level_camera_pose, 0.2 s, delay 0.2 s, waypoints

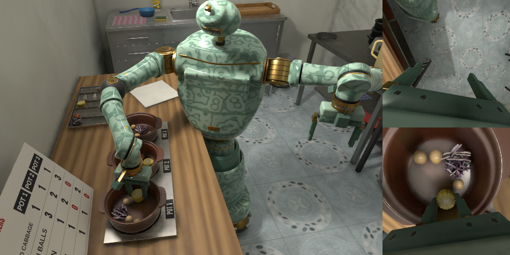R -194 739 610, 0 100 1, -98 0 18, 41. L 435 541 657, 0 100 0, 96 0 -28, 110. Base. Camera 794, -1 60 80, 100 1 0
R451685403500600501402500518041 L609635414500600500596500472110 B500500500

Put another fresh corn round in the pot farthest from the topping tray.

R451687403500600500402500518038
